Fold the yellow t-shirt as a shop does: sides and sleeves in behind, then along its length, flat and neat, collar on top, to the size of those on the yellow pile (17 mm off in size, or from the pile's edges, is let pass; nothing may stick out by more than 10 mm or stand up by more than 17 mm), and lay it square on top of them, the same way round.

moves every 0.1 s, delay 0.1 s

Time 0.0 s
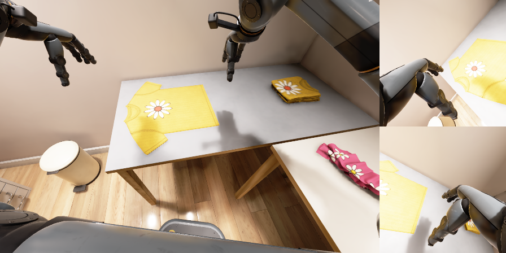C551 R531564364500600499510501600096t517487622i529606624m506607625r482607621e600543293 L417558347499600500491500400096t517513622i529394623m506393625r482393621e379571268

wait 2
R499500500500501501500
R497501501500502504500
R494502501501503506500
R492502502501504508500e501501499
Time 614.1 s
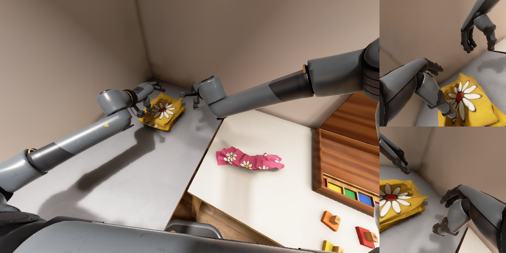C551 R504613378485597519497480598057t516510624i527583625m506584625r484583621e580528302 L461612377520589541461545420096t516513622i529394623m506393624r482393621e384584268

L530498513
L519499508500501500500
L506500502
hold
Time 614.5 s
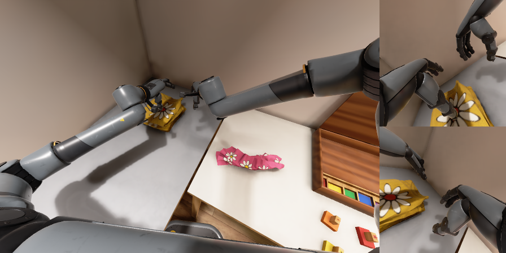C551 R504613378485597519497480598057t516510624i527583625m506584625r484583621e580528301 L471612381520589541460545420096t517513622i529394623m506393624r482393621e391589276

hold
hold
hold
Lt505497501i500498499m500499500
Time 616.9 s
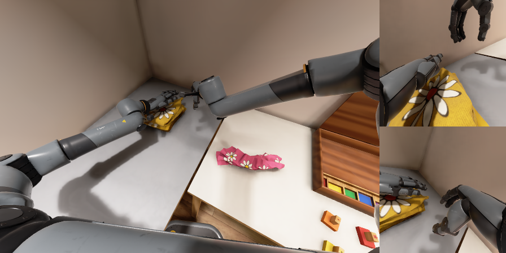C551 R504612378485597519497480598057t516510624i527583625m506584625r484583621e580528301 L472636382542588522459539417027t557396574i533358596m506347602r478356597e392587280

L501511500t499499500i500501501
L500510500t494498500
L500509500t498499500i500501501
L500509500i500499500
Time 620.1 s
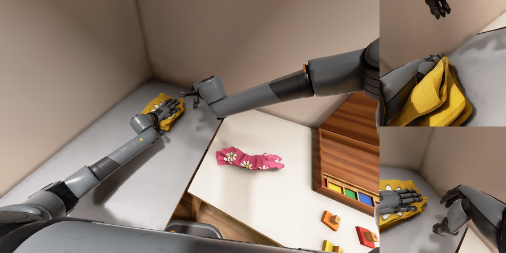C551 R504612378485597519497480598057t516510624i527583625m506584625r484583621e580528302 L472651383522590537460543419029t561398574i533357596m506347602r478356596e407609270

Lt497499500i500499500
Lt496498500
Li500501501m500500499
Lt497499500i500502502
Lt500501500
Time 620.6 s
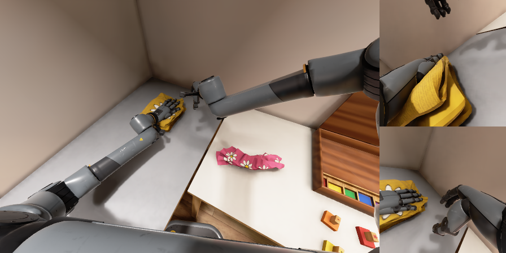C551 R504612378485597519497480598057t516510624i527583625m506584625r484583621e580528302 L472651383522590537460543419028t558397574i533356596m506347602r478356596e407609270

Lt500501500
Lm500500501
Lt499500500i500501502
Lt501500500
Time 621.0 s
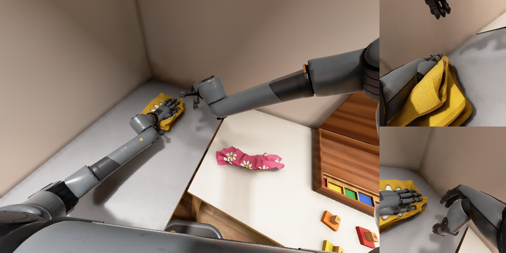C551 R504612378485597519497480598057t516510624i527583625m506584625r484583621e580528302 L472651383522590537460543419029t556397574i533357596m506347601r478356596e407609270

hold
Li500501500
Lt500499500i500500499
hold
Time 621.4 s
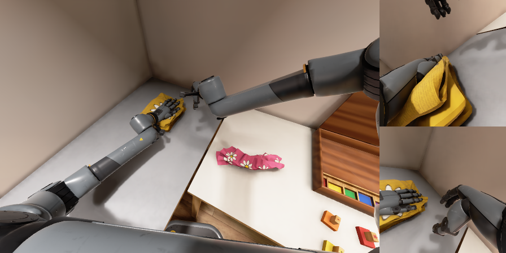C551 R504612378485597519497480598057t516510624i527583625m506584625r484583621e580528302 L472651383522590537460543419028t557397574i533357597m506347601r478356596e407609270

Lt500499500i500500499
Li500500498
Lt501501500i500499498
Li500499497
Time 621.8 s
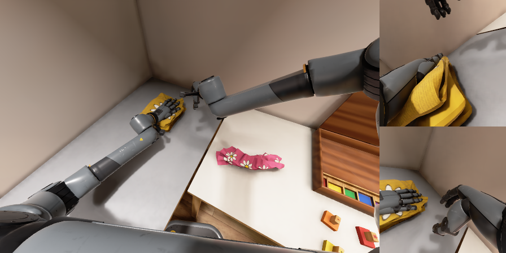C551 R504612378485597519497480598057t516510624i527583625m506584625r484583621e580528302 L472651383522590537460543419027t558396574i533358598m506347601r478356596e407609270

Lt500500501i500499497
Li500498496
Li500497494
Li500497493
Li501496491
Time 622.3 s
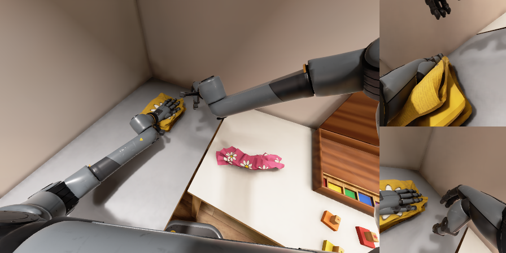C551 R504612378485597519497480598057t516510624i527583625m506584625r484583621e580528302 L472651383522590537460543419029t558397574i533357596m506347601r478356596e407609270

L500501500i501496492
L500499500i500501501
L500496500i500502505
L501494500m500501500
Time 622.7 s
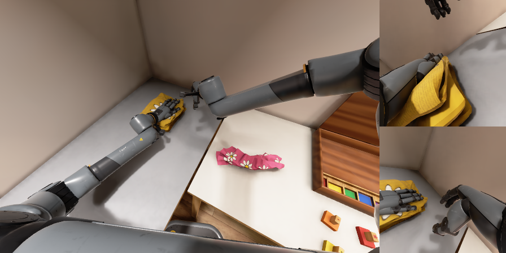C551 R504612378485597519497480598057t516510624i527583625m506584625r484583621e580528301 L472651383521590537460542419030t558397574i534354590m506347601r478356596e407609270

L501492500t499499499i500502504
L500490500i500502503
L500489500m500499499
L500489500
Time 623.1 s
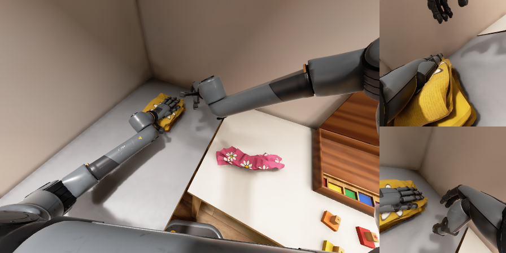C551 R504612378485597519497480598057t516510624i527583625m506584625r484583621e580528301 L472647383521590537460542419028t558396573i533356595m506348602r478356596e406608270

L500489500t500500501i500501501
L500489500
L500489500
L499490500t498499500
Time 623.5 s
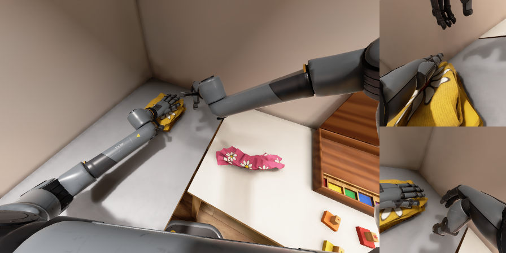C551 R504612378485597519497480598057t516510624i527583625m506584625r484583621e580528301 L472643383521590537460543419028t559397574i533358597m506347601r478356596e404607271

L499491500t496499500
L497491501
L494491502500501500500t499500500
L491491503t502501500
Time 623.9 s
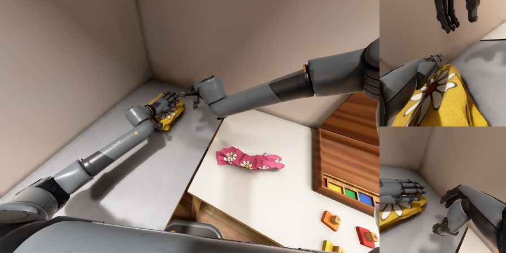C551 R504612378485597519497480598057t516510624i527583625m506584625r484583621e580528301 L471639383521590537460543419027t555396574i533358597m506347601r478356596e403605271

R500500500 L489491504
L487491505
L484491505500500499500t501500500
L483491506
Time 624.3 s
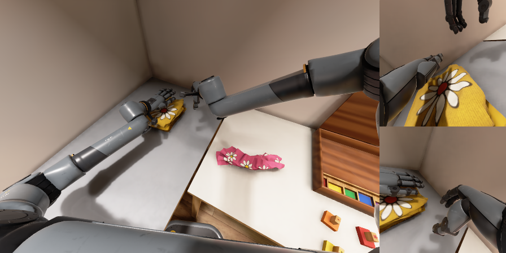C551 R504612378485597519497480598057t516510624i527583625m506584625r484583621e580528301 L466635385522590537460543419028t557397574i533358597m506347601r478356596e399601273

L481491507
L480490507
L479490507499500499500
L481492506
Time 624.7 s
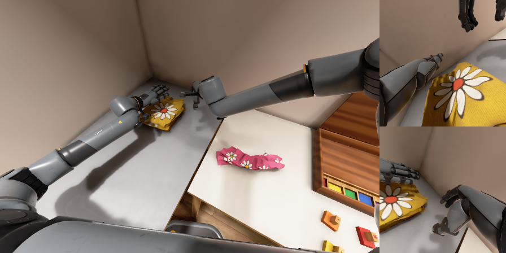C551 R504612378485597519497480598057t516510624i527583625m506584625r484583621e580528301 L458631388523590537460543419028t558397574i533358597m506347601r478356596e393594274

L488495504
hold
hold
hold
hold
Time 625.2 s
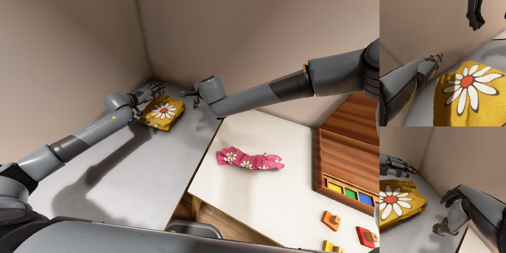C551 R504612378485597519497480598057t516510624i527583625m506584625r484583621e580528301 L453629389523590536460542419028t558397574i533358597m506347601r478356596e390589274

L500507500501498504500
L499514500503497507500
L500517500503496508500
L499516500503496508500
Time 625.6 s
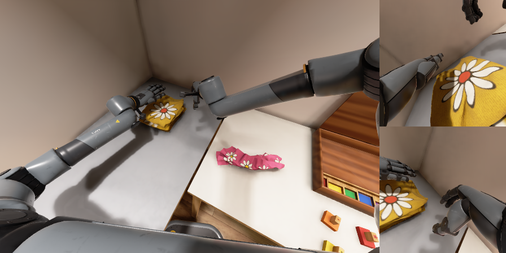C551 R504612378485597519497480598057t516510624i527583625m506584625r484583621e580528301 L453633390516591539460542419028t558397574i533358597m506347601r478356596e393593273

L499514500503496508500
L499513500503497507500
L500512500502498505500
L500510500501499503500
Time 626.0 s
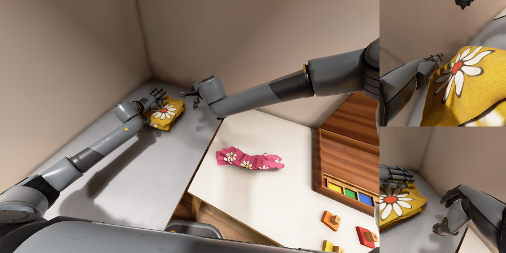C551 R504612378485597519497480598057t516510624i527583625m506584625r484583621e580528301 L452639390505590543460541418028t558397574i533358597m506347601r478356596e398601271

L500509500
L500509500
L501507500
L500506500
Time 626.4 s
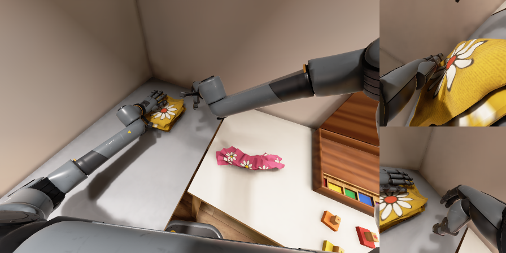C551 R504612378485597519497480598057t516510624i527583625m506584625r484583621e580528301 L452643390503590543459540418028t558397574i533358597m506347601r478356596e400603271

L500506500
L500506500
L500506500501500500500
L500505500
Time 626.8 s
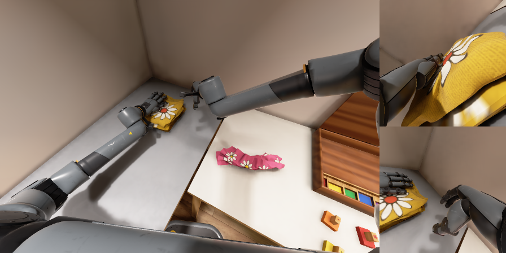C551 R504612378485597519497480598057t516510624i527583625m506584625r484583621e580528301 L452645390503590543459541418028t558397574i533358597m506347601r478356596e402605270

L500505500
L500504500
L500504500
L500503500
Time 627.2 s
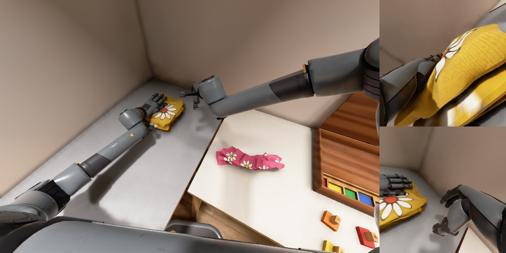C551 R504612378485597519497480598057t516510624i527583625m506584625r484583621e580528301 L452648390503590544459541418028t558397574i533358597m506347601r478356596e403606270

L500503500500500499500
L500503500500500498500
L500503500499501496500
L500503500499502495500
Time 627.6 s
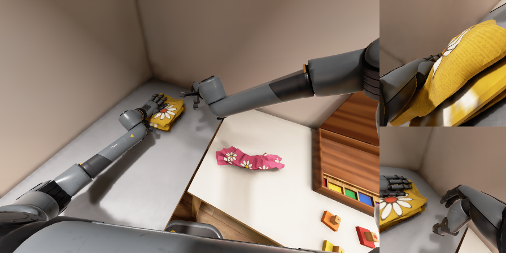C551 R504612378485597519497480598057t516510624i527583625m506584625r484583621e580528301 L452649390505590544460542418028t558397574i533358597m506347601r478356596e403607269

L500502501499503495500
L500503500498503495500
L500503500497503494500
L499502500497503493500
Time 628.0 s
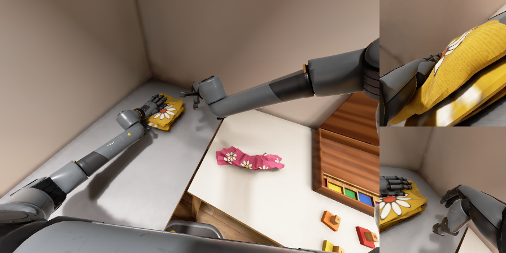C551 R504612378485597519497480598057t516510624i527583625m506584625r484583621e580528301 L453650390514590541460543419028t558397574i533358597m506347601r478356596e401604271

L499502501498503494500
L499503500498503495500
L499502500499502496500r500500501
L499501500499501497500t499500500m500501501
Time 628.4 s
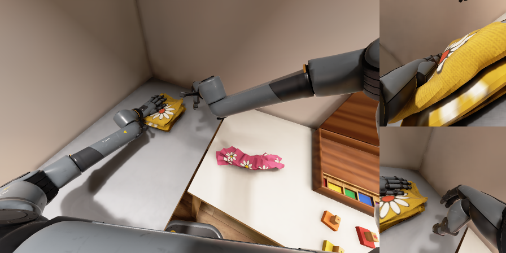C551 R504612378485597519497480598057t516510624i527583625m506584625r484583621e580528302 L453651390523590538460544420028t558397574i533357597m506347601r478356596e397599274

L500502500499501498500
hold
hold
L500501500500500499500
hold
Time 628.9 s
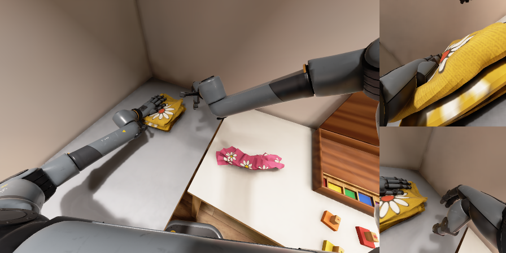C551 R504612378485597519497480598057t516510624i527583625m506584625r484583621e580528302 L453651390525589537460545420028t557397574i533357597m506347601r478356597e396597275

L500502500
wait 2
Lt501500500r500501501
hold
Lt501500499
Lm500500501
hold
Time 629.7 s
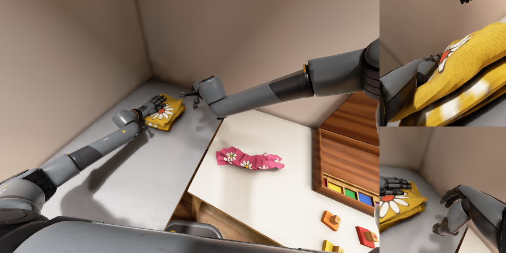C551 R504612378485597519497480598057t516510624i527583625m506584625r484583621e580528302 L453651390526589537461545420028t559397574i533357596m506347601r478356597e397597275

hold
Lm500502502
Lt499500501
Lm500501501
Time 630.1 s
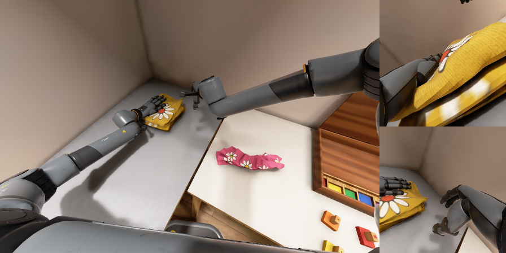C551 R504612378485597519497480598057t516510624i527583625m506584625r484583621e580528302 L453651390526589537461545420028t558397573i533357596m506347601r478356597e397597275

hold
hold
L500498500
L500495500
L500493500
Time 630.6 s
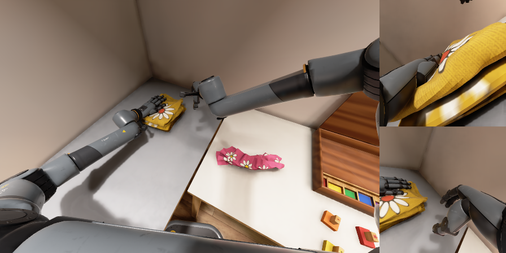C551 R504612378485597519497480598057t516510624i527583625m506584625r484583621e580528302 L453651390526589537461545420028t558397574i533357596m506347602r478356597e396597275

L500492500t499500500m500501500r500500499
L500491500m500500499
L500490500t501500500r500499499
L501491500m500499499
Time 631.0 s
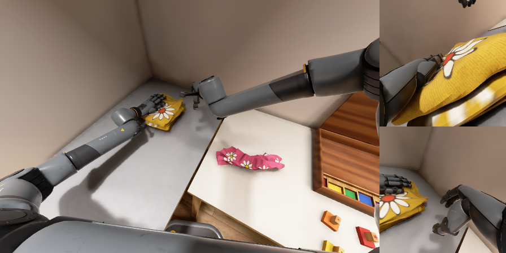C551 R504612378485597519497480598057t516510624i527583625m506584625r484583621e580528301 L453648390526589537461545420027t557397574i533357597m506348602r478357597e395596274

L501491500t501500500
L500491500
L500491500
L500492500
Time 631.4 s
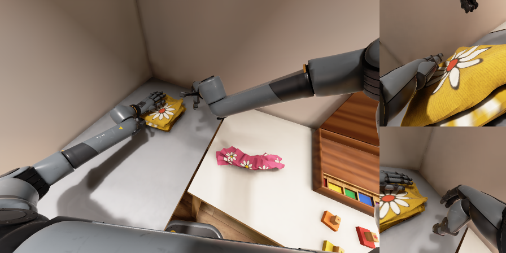C551 R504612378485597519497480598057t516510624i527583625m506584625r484583621e580528301 L453644390526589537461545420028t558397574i533357597m506347601r478355597e394594274

L500491500
L500491498
L499491496
L498492494
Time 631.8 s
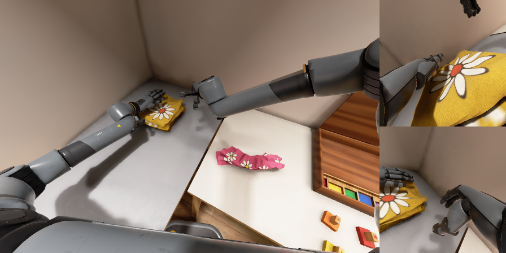C551 R504612378485597519497480598057t516510624i527583625m506584625r484583621e580528301 L453640390526589537461545420028t558397574i533357597m506347601r478355597e392592274

L496491492
L495491489
L494492487
L493491485
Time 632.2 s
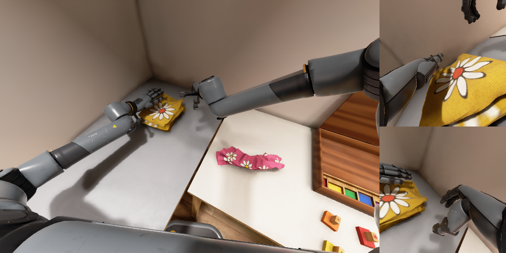C551 R504613378485597519497480598057t516510624i527583625m506584625r484583621e580528301 L451637386526589537461545420028t558397574i533357597m506347601r478355597e389591271

L493491483500500501500
L492491481
L492491479
L491491478
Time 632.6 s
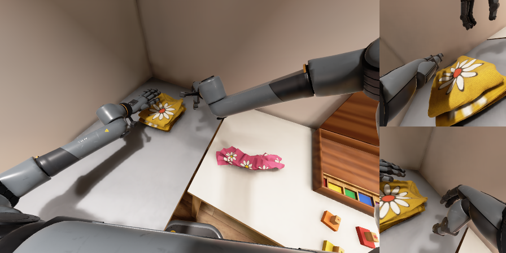C551 R504613378485597519497480598057t516510624i527583625m506584625r484583621e580528301 L448633379525589538461545420028t558397574i533357597m506347601r478355597e385588264

L490492478500500501500
L489491477
L490491478
L495495486
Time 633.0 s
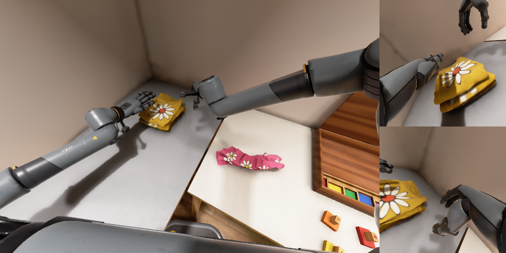C551 R504613378485597519497480598057t516510624i527583625m506584625r484583621e580528301 L444629369524589538461545420028t558397574i533357597m506347601r478355597e380583255

L499499495
hold
hold
R500503500504495500500
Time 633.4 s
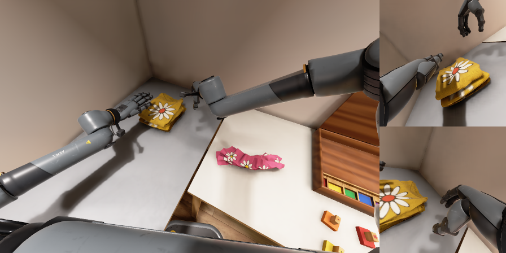C551 R504612378485597519497480598057t516510624i527583625m506584625r484583621e580528301 L443627366524589538460545420028t558397574i533357597m506347601r478355597e379581252

R500506499508490500500
R502509500509488501500
R502509500509488501500
R501509500509488501500
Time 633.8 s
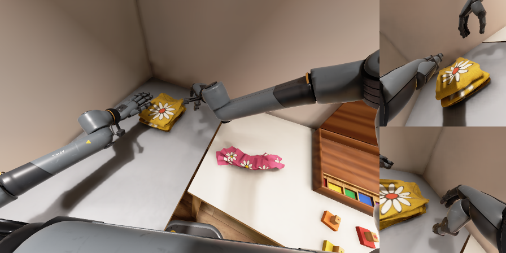C551 R504614379482595526486471595057t516510624i527583625m506584625r484583621e585534301 L443627366524589538460545420028t558397574i533357597m506347601r478355597e379581252

R500508500509489501500
R500508500508489501500
R500508500508489501500
R499508500508490502500e511526494 Le500500499
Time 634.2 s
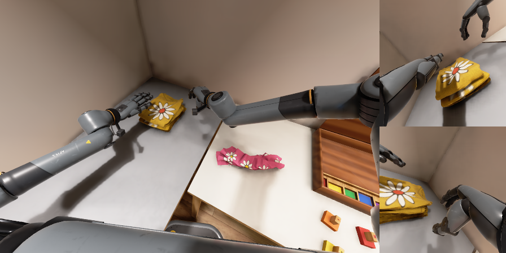C551 R504618379476591534471459587057t516510624i527583625m506584625r484583621e591544299 L443627366524589538460545420028t558397574i533357597m506347601r478355597e379581252

R500508500507491502500e510527493
R500507500507490502500
R499507500507490502500
R499507501507491502500
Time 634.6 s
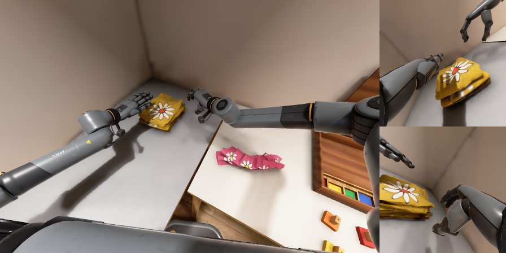C551 R503621379469586540459450576057t516510624i527583625m506584625r484583621e596556296 L443627366524589538460545420028t558397574i533357597m506347601r478355597e379581252

R498507500506492502500
R498507500505492502500
R497506500505492502500
R494505500505493502500
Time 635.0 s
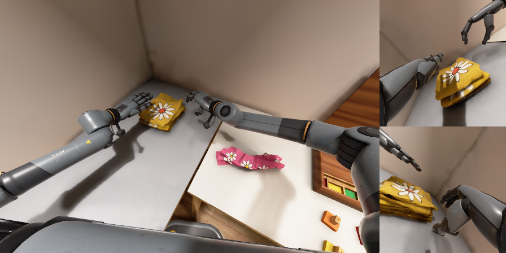C551 R502624379461581543452442566057t516510624i527583625m506584625r484583621e598574289 L443627366524589538460545420028t558397574i533357597m506347601r478355597e379581252

R498506502505494503500
R501507503505494503500e463560467
R502508503505495503500e466540477
R497506503505495503500e470525487
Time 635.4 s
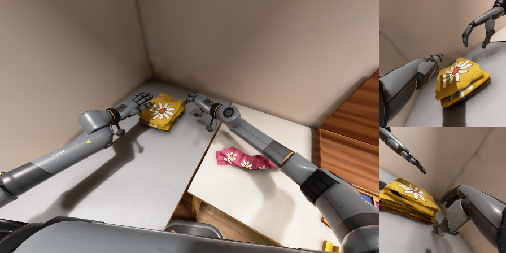C551 R501627380454577544447436556057t516510624i527583625m506584625r484583621e587603276 L443627366524589538460545420028t558397574i533357597m506347601r478355597e379581252

R495506503504494503500e473517493 L500500500
R493505503504494503500
R492506503504495503500
R491506503504495503500
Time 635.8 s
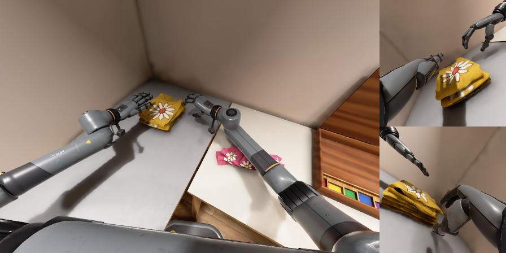C551 R499629381446572544446430547057t516510624i527583625m506584625r484583621e575611272 L443627366524589538460545420028t558397574i533357597m506347601r478355597e379581252

R491505503504495503500
R491505504503495503500
R490505504502495503500
R490505504502495504500
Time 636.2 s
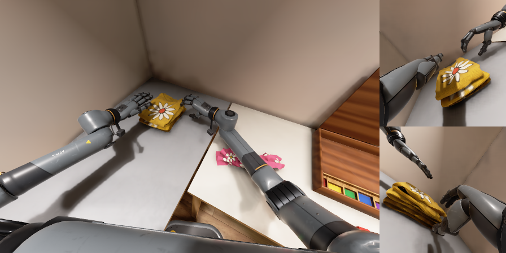C551 R495632382440567544446425539057t516510624i527583625m506584625r484583621e567613273 L443627366524589538460545420028t558397574i533357597m506347601r478355597e379581252

R490505504502496504500
R493504502502498502500
hold
R500499500500500500500
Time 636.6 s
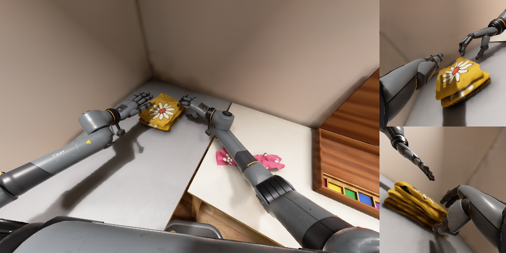C551 R490634384434562542448422533057t516510624i527583625m506584625r484583621e560611276 L443627366524589538460545420028t558397574i533357597m506347601r478355597e379581252

hold
hold
hold
hold
R496500502
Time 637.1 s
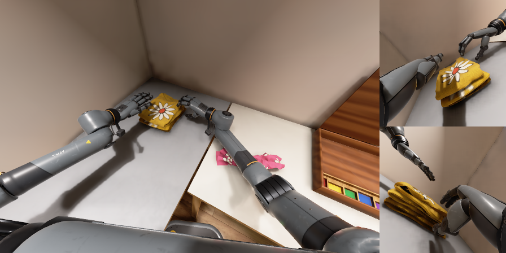C551 R490634384434562542448422533057t516510624i527583625m506584625r484583621e560611276 L443627366524589538460545420028t558397574i533357597m506347601r478355597e379581252

R492500504
R490499504500500501500
R491500504
R492499504501500501500
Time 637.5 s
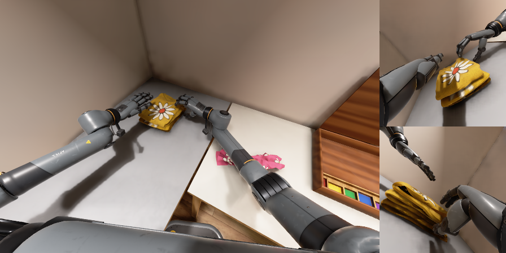C551 R487633385433562542448421533057t516510624i527583625m506584625r484583621e558610278 L443627366524589538460545420028t558397574i533357597m506347601r478355597e379581252

R493499503
R495499502
R497499502t500501500
R498499501
